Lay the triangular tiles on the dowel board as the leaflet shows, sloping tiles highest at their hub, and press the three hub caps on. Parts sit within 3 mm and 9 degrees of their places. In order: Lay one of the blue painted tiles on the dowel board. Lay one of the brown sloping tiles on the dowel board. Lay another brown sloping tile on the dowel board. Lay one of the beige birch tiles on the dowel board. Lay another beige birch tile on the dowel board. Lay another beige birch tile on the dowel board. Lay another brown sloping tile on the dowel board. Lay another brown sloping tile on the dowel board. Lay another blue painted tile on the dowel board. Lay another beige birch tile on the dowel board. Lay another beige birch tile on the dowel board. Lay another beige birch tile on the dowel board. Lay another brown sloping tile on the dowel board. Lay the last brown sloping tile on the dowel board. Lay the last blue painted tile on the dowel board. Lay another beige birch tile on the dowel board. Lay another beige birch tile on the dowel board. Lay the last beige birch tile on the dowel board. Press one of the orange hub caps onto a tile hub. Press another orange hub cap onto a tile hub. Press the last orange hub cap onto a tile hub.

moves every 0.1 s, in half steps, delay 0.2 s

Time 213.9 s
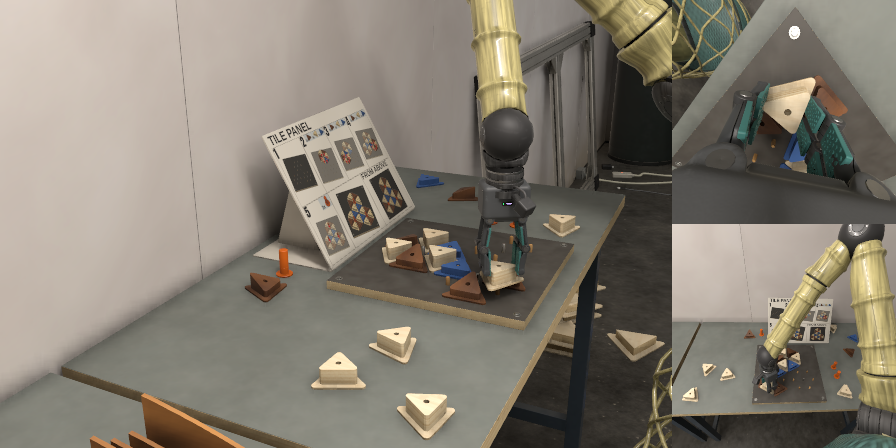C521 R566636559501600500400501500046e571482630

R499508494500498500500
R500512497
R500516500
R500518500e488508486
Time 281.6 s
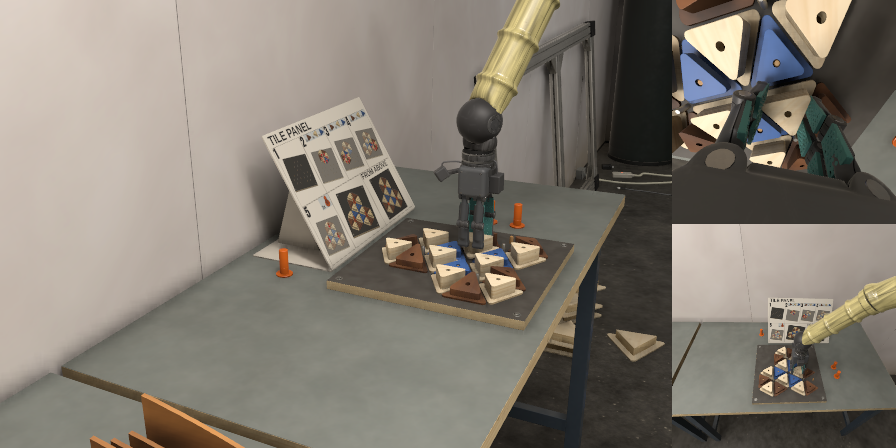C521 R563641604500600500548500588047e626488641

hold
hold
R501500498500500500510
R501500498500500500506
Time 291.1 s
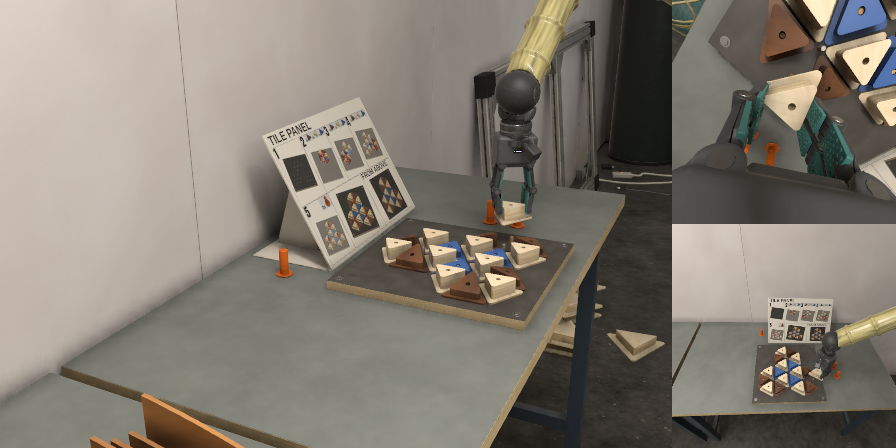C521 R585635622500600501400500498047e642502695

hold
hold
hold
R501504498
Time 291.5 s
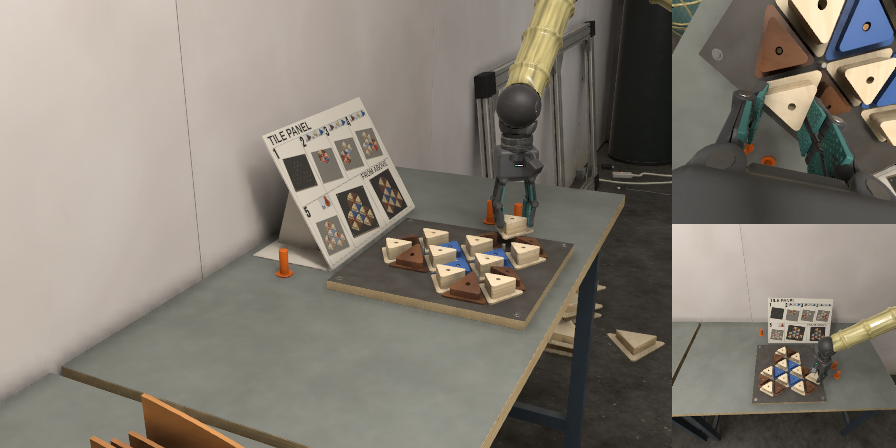C521 R585637621501600500400501498047e641504695

R503508500
R502514501
R500516500499498502500
R501518498
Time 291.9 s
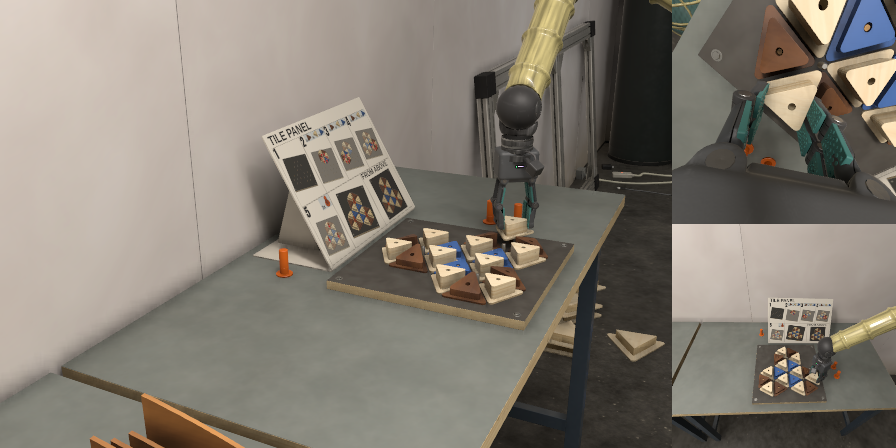C521 R585639621501600500400501498047e640504694

R501518498
R501516498
R500512500
R500506500
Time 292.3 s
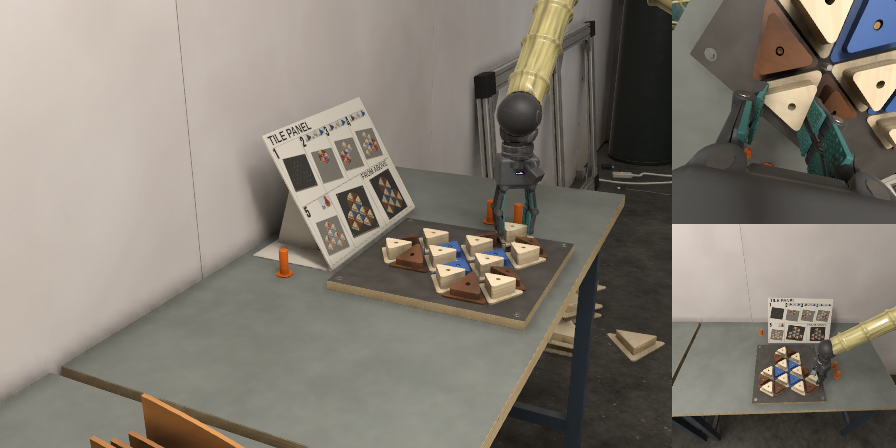C521 R585643621500600500400500497047e638505693

hold
hold
R501500498500500500510
R501500498500500500506
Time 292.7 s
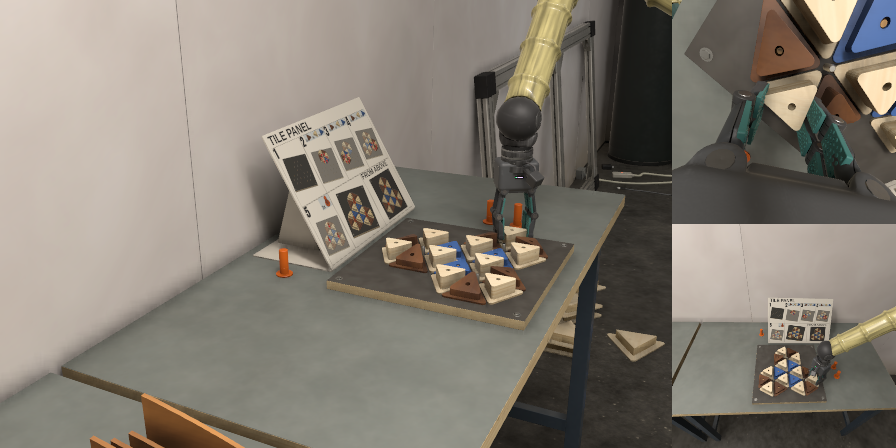C521 R585644621500600500400500497047e638506693

hold
R500500500
hold
hold
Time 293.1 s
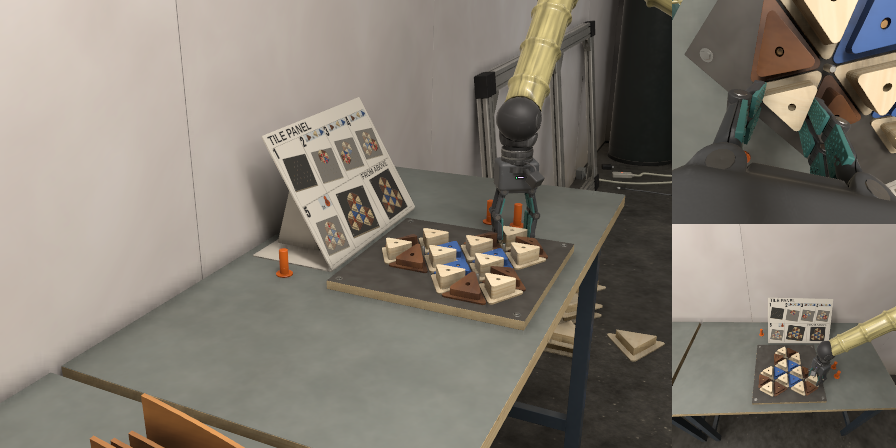C521 R585644621500600500400500497053e637506693

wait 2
R500478500e511492505
R500454503502502501500e524484515
R506440519502510501500
R514440542501518498487
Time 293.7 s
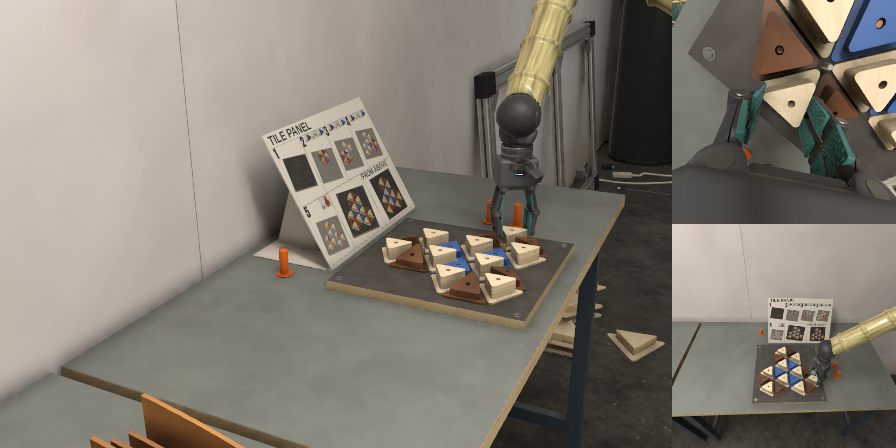C521 R585639621500600500400500498053e640504695

R521456564498520499500
R525478579500520500500e570502564
R525494586501522498500
R524502583501522498500
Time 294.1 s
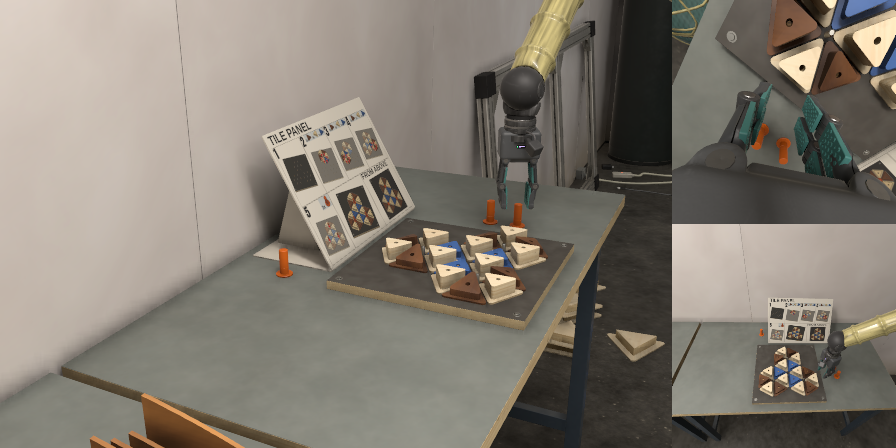C521 R589630634499600500401499512040e655501706

R523512575501520498500e553516550
R521520564503516500500
R513526544503510500500
R505526521
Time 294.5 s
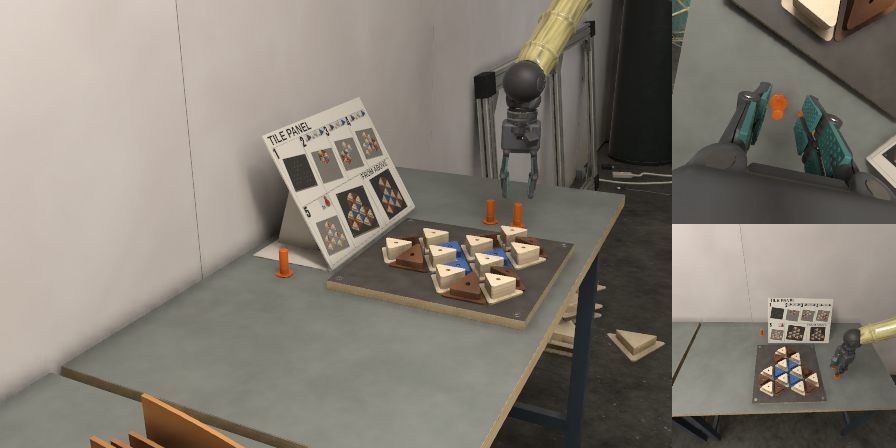C521 R595633653500600500404500528040e666505717

R501516506
hold
hold
R502514501
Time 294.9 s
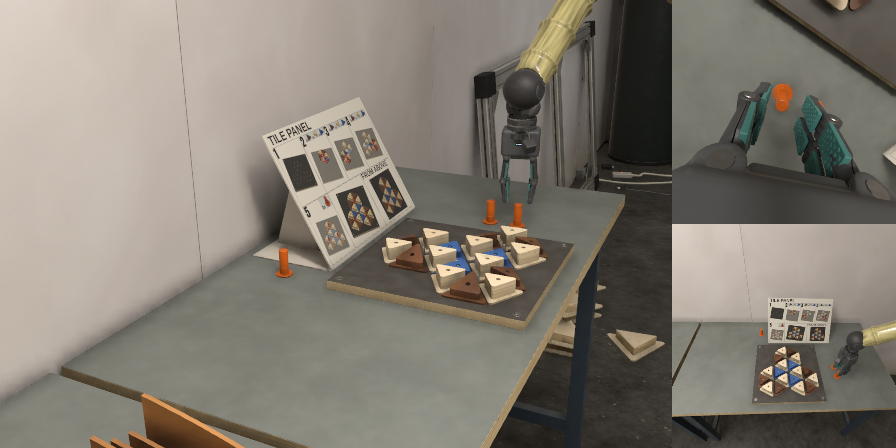C521 R595636654500600500404500528040e666506718

R502528501
R501530498e486516502
R501524498e489514502
R503516500
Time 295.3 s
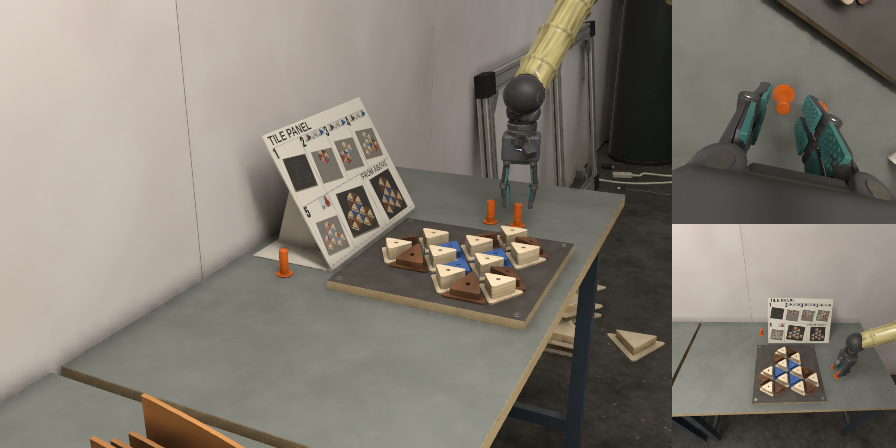C521 R595640654500600500404500528040e664508718

R501508498
R500504497
hold
hold
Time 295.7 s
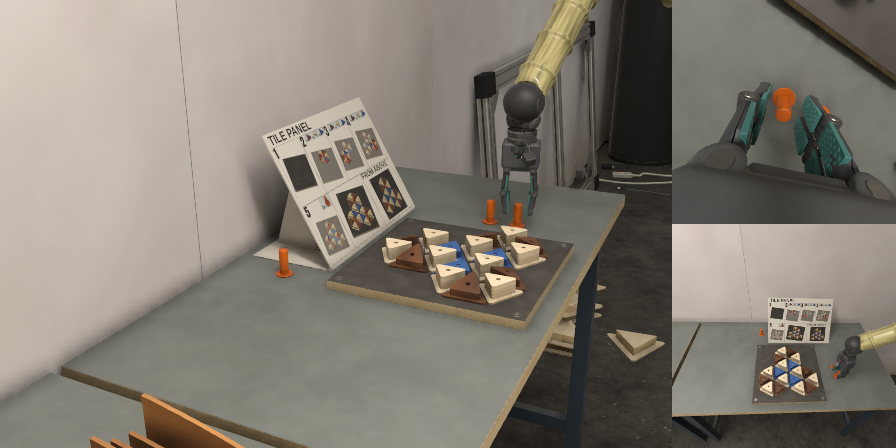C521 R595643654500600500404500528040e662509717

R500498500500500500460
hold
hold
R501500498
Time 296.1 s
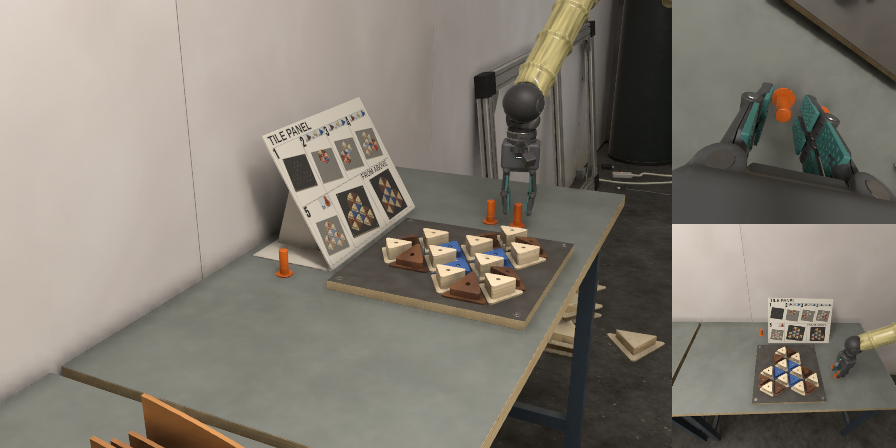C521 R595643654500600500404500528015e662509717

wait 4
R500502500
hold
hold
R500480500
R498454496
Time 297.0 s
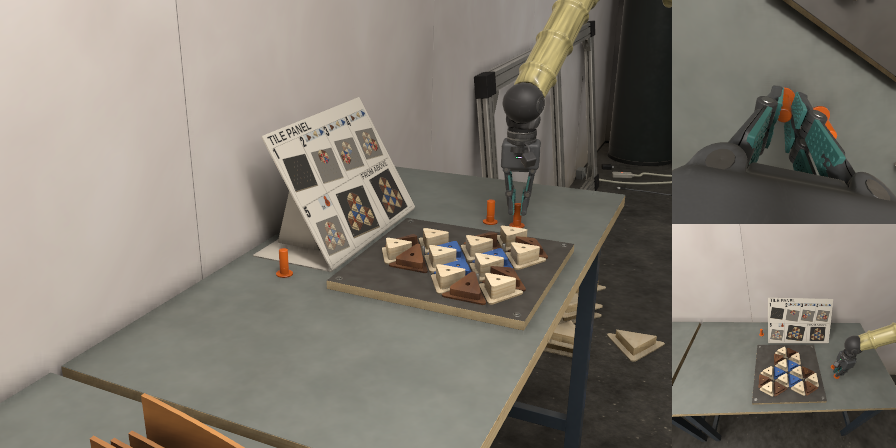C521 R595643654500600500404500528014e662509717

R496430482e524476500
R490422466e514470490
R479430446e492464470
R474448430e469466454
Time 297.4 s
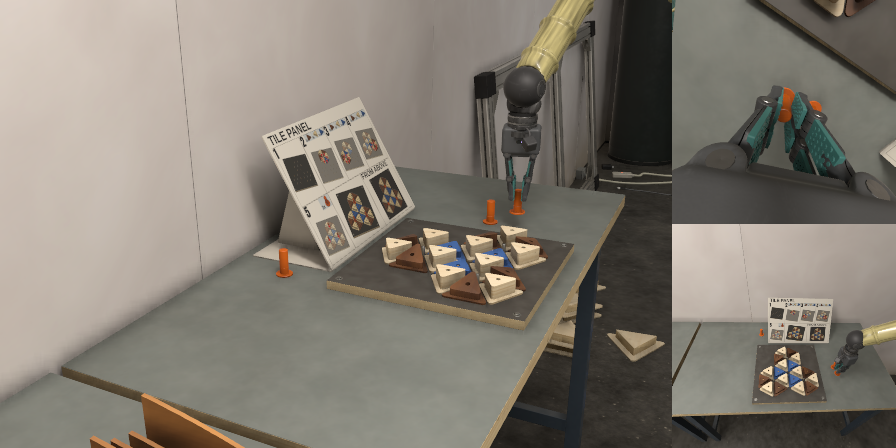C521 R594630651500600500404500528014e667503717

R470468418e452470444
R468482414e441476438
R467494412e438484436
R468502411e438490432
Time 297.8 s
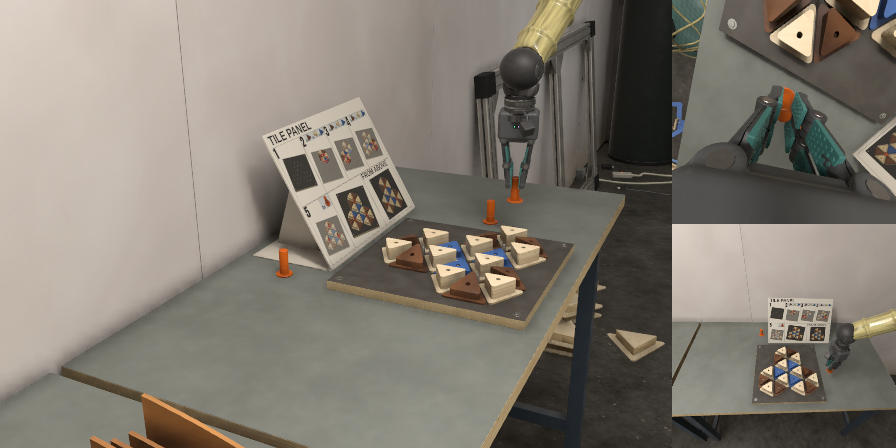C521 R586621631501600501404500528014e657496704

R468508411e439494430
R468514414e438500432
R475528425
R478538441
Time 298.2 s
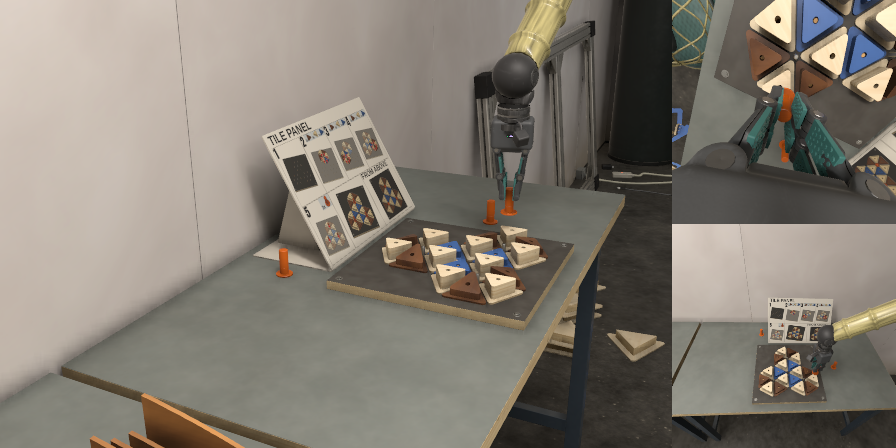C521 R580623614501600501404500528014e643495688

R486538465
R493532485
R500518497
hold
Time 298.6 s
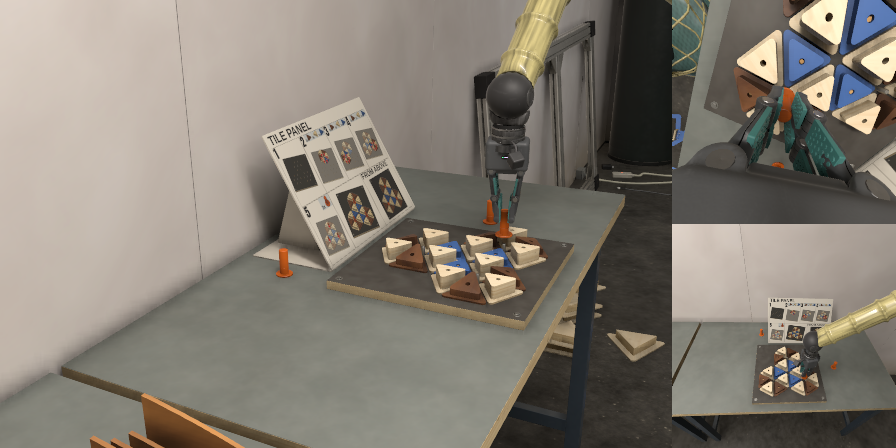C521 R577631606501600501404500528014e634497679

R503500500
hold
hold
R502504501
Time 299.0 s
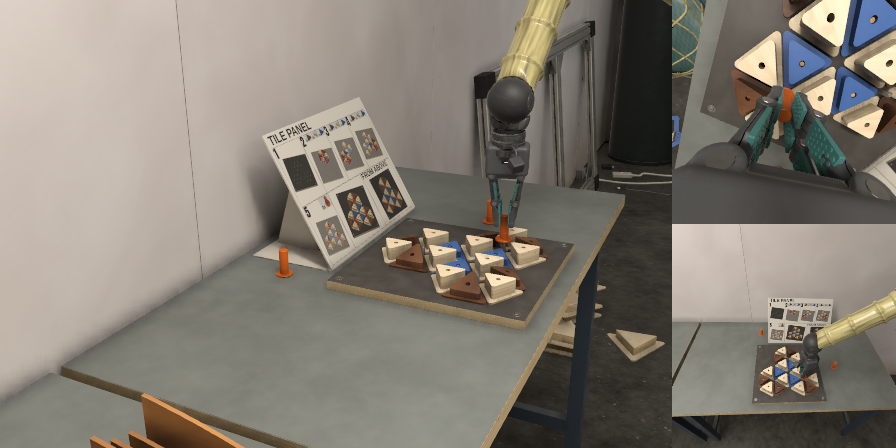C521 R577631605500600500404500528014e634497679

R503510500
R503514500
R501518498e492512501
R500520500
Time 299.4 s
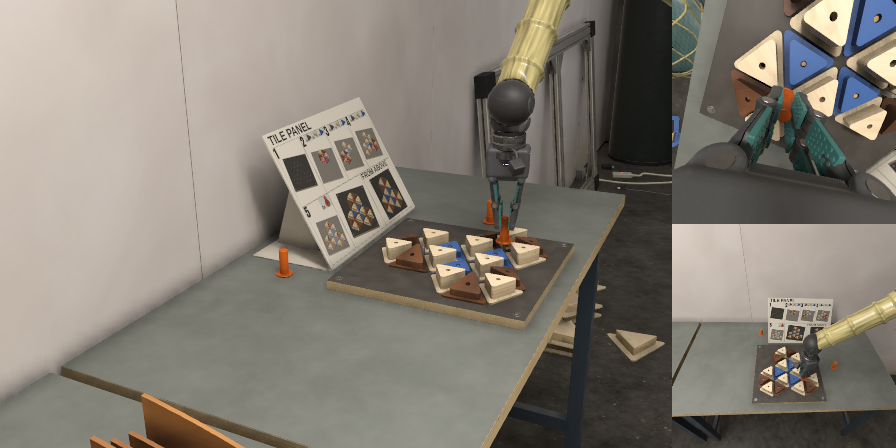C521 R577633606500600500404500528014e633498678

R501524498
R501522498
R501520498
R503520500
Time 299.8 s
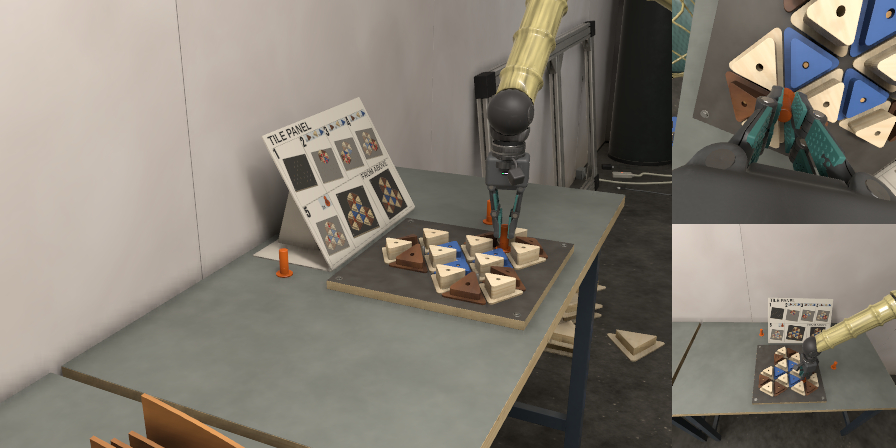C521 R577637606500600500404500528014e631500677

hold
hold
R503508500
R501498498
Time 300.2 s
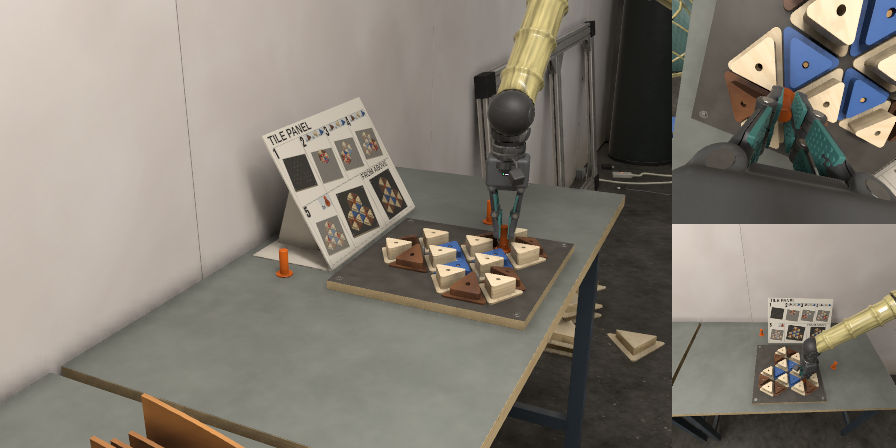C521 R577637606500600501404499528014e631500677

R501494498
hold
hold
R501494498500500500516
hold
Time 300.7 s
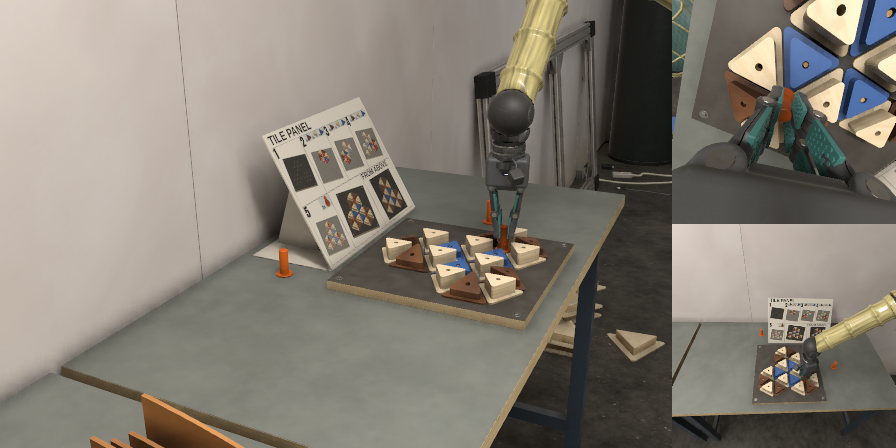C521 R577637606500600500404500528014e631499677

hold
hold
hold
hold
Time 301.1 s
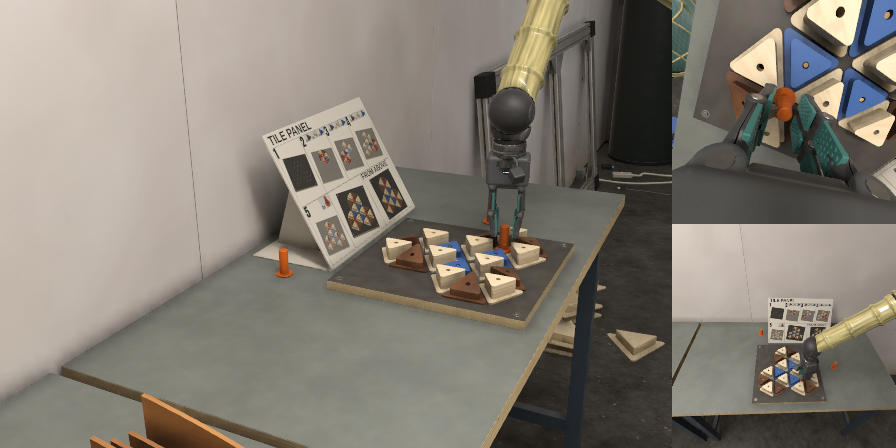C521 R577636606500600500404500528030e631499677

hold
R500480503500502500500
R502462511500508500510e524486522
R504464540500518500500
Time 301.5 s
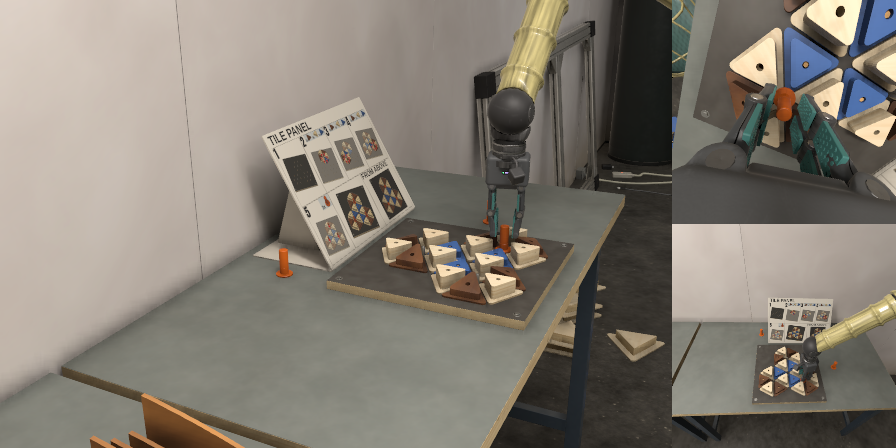C521 R577635606500600500404500529030e632498678

R506480568500528500500
R504492581500534500500
R505498582501536498500e541498549
R506498581501536498500
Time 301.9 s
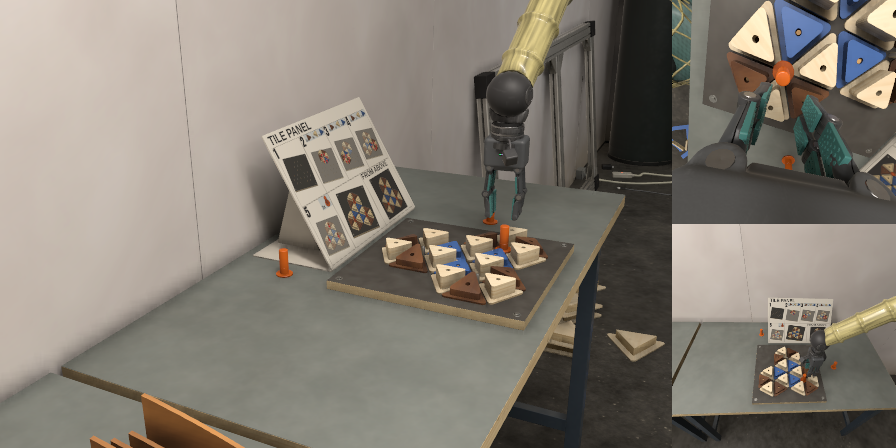C521 R578630621500600500413500550040e641495687

R505498582500534500500
R505500582500534500500e538498539
R505502582501534498500e537502538
R504504581503534500500e534502534
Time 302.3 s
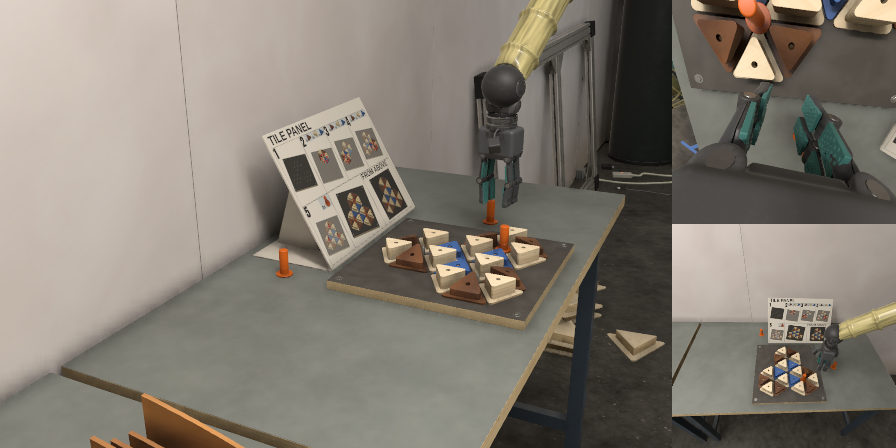C521 R579630637500600499427501569040e650496697

R505508580503534500500e532502530
R505512572503532500500e526504526
R505516562503528500500
R501522543500518500500
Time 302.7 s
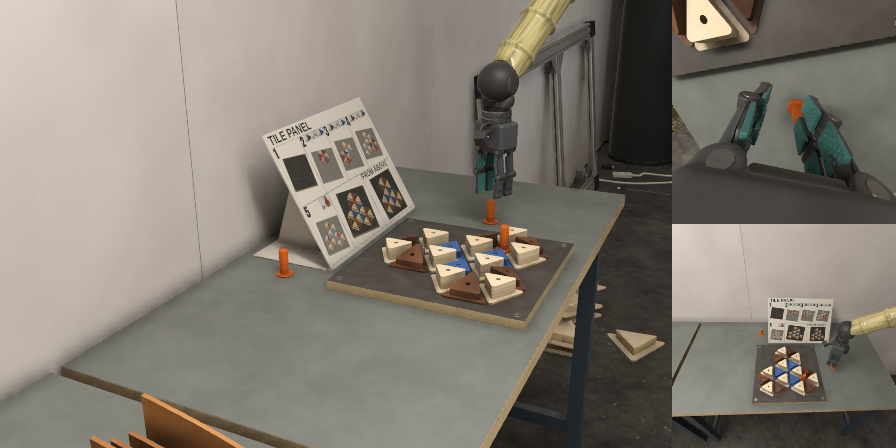C521 R581631655500600500447501585040e658497705

R501524523500508500500
R501516508
hold
R501498498
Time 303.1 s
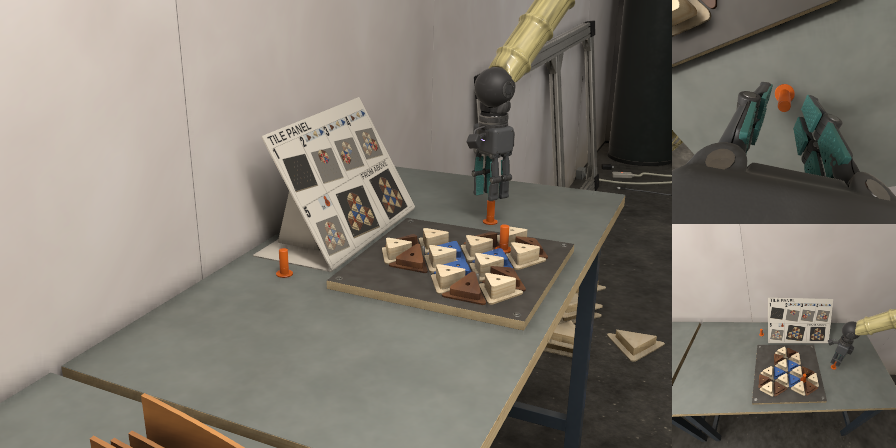C521 R581636662500600499455501589040e658499707

hold
R500502500
R500512500
R500524500
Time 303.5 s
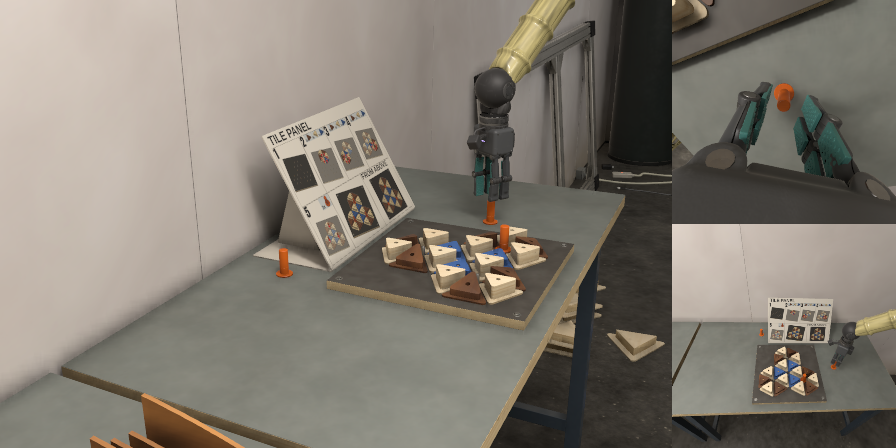C521 R581636662500600500455500589040e658499707

R500526500
R503524500
R503516500
R501508498
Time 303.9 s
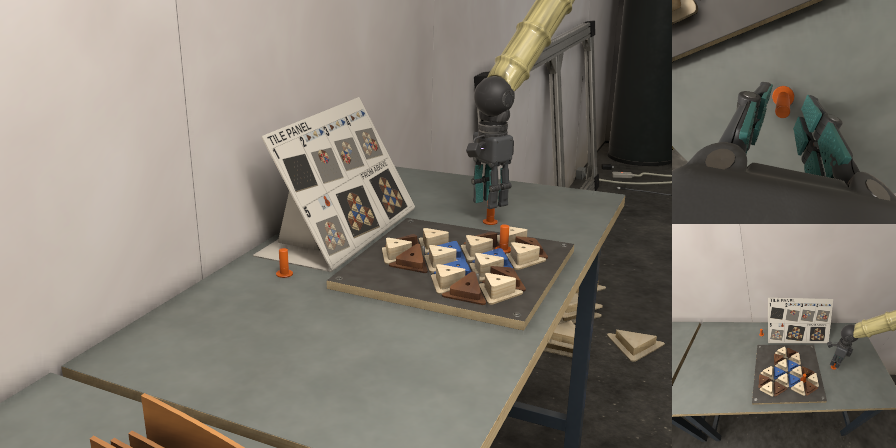C521 R581642662500600500455500589040e655500706

Re499506504
hold
R500500500
R500500500500500500460
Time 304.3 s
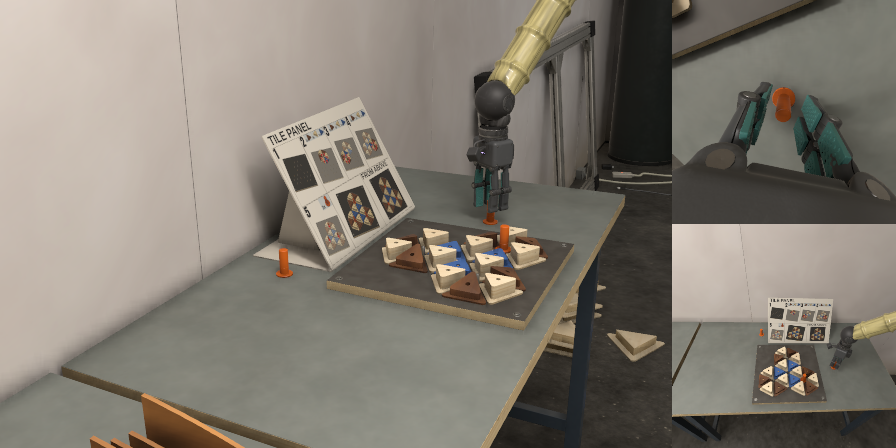C521 R581643662500600500455500589040e654501706

hold
hold
hold
hold
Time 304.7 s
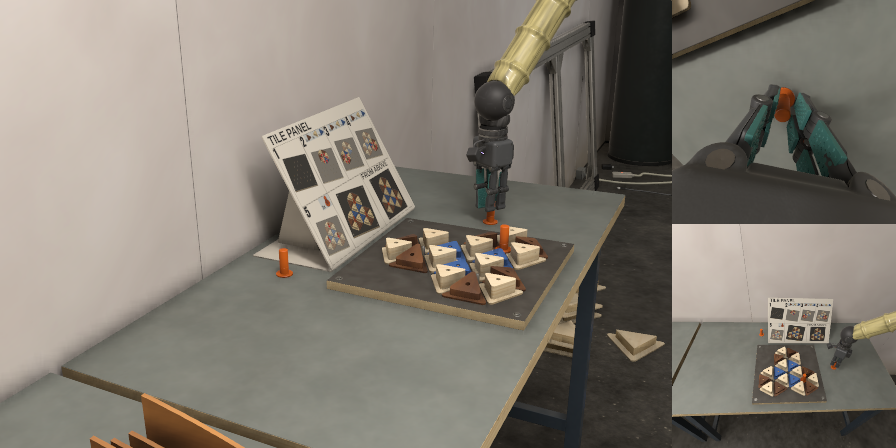C521 R581643662500600500455500589014e654501706

hold
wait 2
R500474497
R497448493
R487424481e523472495
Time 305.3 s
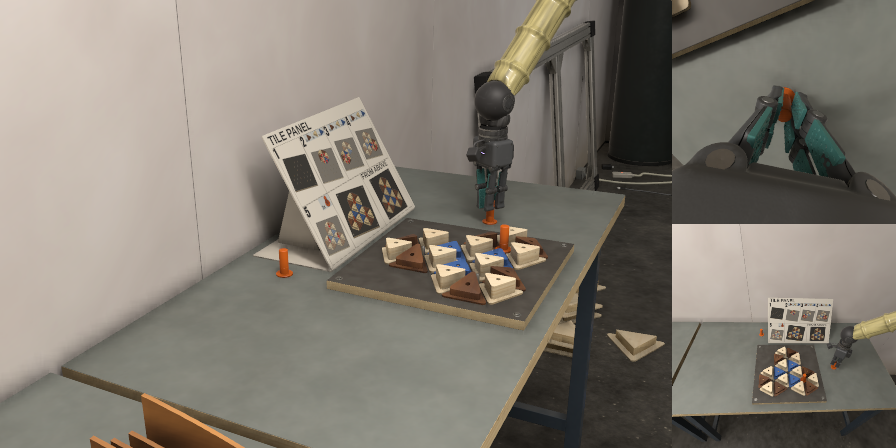C521 R581642662500600500455500589014e656500706

R472416463e510472485
R455430443e483476466
R443454428e458484448
R438476419e442494439
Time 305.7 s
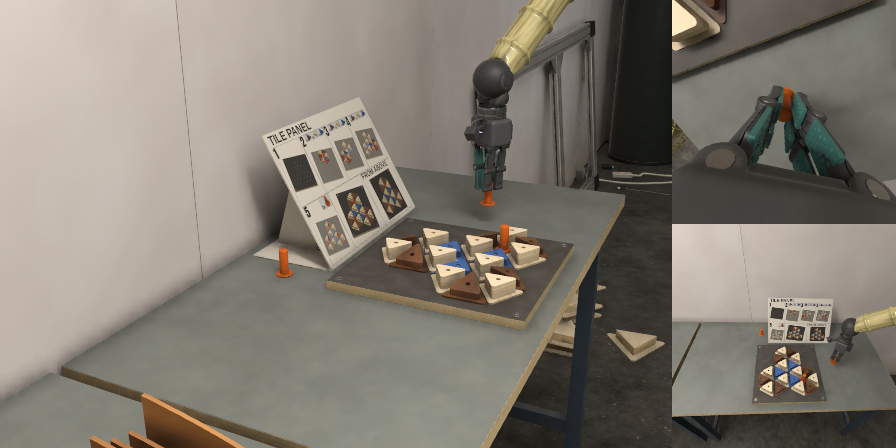C521 R577626656500600500455500589014e657494703

R435488415e436502438
R437496416e436506435
R436500418e437510433
R434500416e437516433
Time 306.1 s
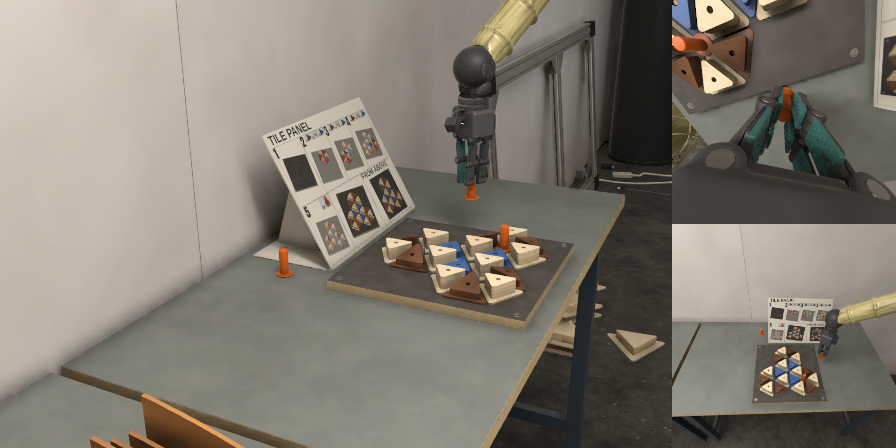C521 R563621638501600500455500589014e643494688

R434502414e440518433
R435508415e441522431
R438514419e444528431
R444526431e448532436
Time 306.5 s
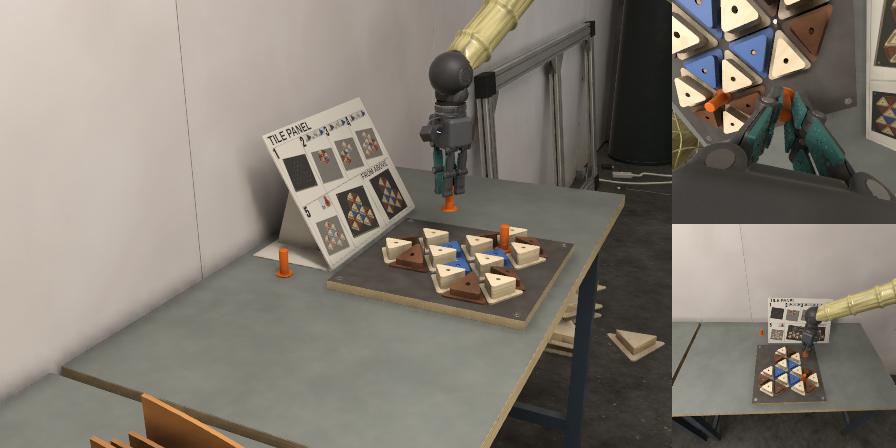C521 R548621620501600500455501589014e630498672

R455538443e454536448
R471540465e467530467
R488534486e480522483
R500520497e492510497
